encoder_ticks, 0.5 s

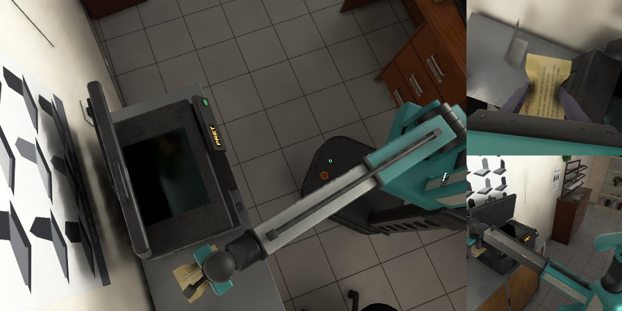R joints -55 107 372 0 -93 -2, 575 750 247, 14 19 -97, 84 -54 1, 76. Torso joints 680. Camera 532 646 1371, 10 -23 -97, -91 -42 0
1422,3264,372,2046,985,2024,76,680

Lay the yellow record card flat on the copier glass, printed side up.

1506,3290,367,2043,958,2045,76,680
